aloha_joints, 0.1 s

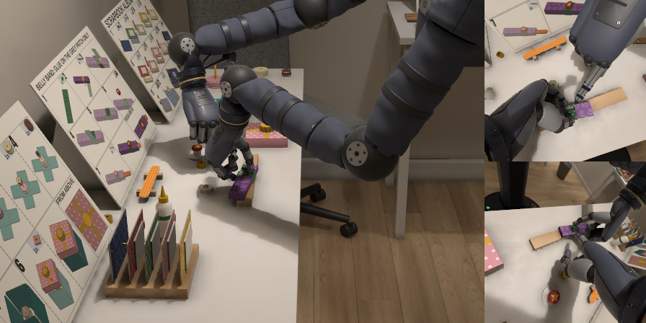R joints 53 23 -61 57 85 -84 -97, 550 -153 41, 7 -12 -99, -51 85 -14, 0, tips 33 78 95, 27 146 93, 5 40 64, -10 37 59, -22 38 54. L joints 27 3 -41 85 21 -88 54, 474 -39 38, -44 -30 -85, -88 -5 47, 15, tips 15 -26 125, 15 -67 126, 6 -44 74, -10 -40 66, -22 -39 59. Torso joints 762. Camera 341 1471 740, 8 -91 -41, -100 -7 -3
[0.466, 0.044, -0.711, 1.484, 0.373, -1.534, 0.938, 0.15, 0.015, -0.026, 0.125, 0.015, -0.067, 0.126, 0.006, -0.044, 0.074, -0.010, -0.040, 0.066, -0.022, -0.039, 0.059, 0.928, 0.404, -1.062, 0.997, 1.476, -1.469, -1.689, 0.00, 0.033, 0.078, 0.095, 0.027, 0.146, 0.093, 0.005, 0.040, 0.064, -0.010, 0.037, 0.059, -0.022, 0.038, 0.054, 0.762]

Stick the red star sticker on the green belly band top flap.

[0.466, 0.044, -0.711, 1.484, 0.373, -1.534, 0.939, 0.14, 0.015, -0.026, 0.125, 0.014, -0.067, 0.125, 0.006, -0.044, 0.074, -0.010, -0.040, 0.066, -0.022, -0.039, 0.059, 0.935, 0.404, -1.060, 0.989, 1.478, -1.477, -1.695, 0.00, 0.033, 0.078, 0.095, 0.027, 0.145, 0.095, 0.005, 0.041, 0.064, -0.010, 0.037, 0.059, -0.022, 0.038, 0.054, 0.762]
